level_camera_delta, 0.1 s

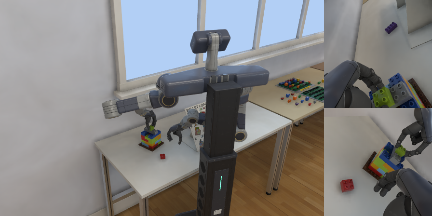R 72 1013 1524, 0 100 0, -80 0 61, 52, tips 15 13 124, 24 80 125, 6 80 125, -10 40 66, -21 39 60. L -85 995 1673, 1 100 0, -61 0 -79, 25, tips 15 -25 124, 23 -65 125, 7 -65 125, -10 -43 56, -22 -42 51. Base. Camera 1917, 0 46 89, 100 1 0

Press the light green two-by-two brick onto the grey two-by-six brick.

R500500500500500500501t500500500i500500500m500500500r500500500l500500500 L501513500500500500485t505467487i498517494m498515493r500500500l500500500 B500500500
